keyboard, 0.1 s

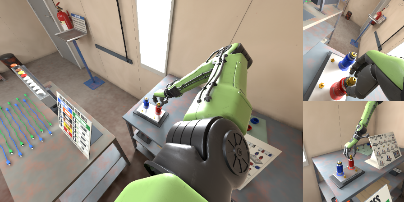R 51 645 521, 1 100 0, -70 1 72, 32, tips 15 23 124, 24 70 125, 6 70 125, -10 40 66. Base. Head -52 50. Camera 1631, 0 77 64, 100 0 0

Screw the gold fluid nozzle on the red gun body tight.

> d1 r1 i1 q3
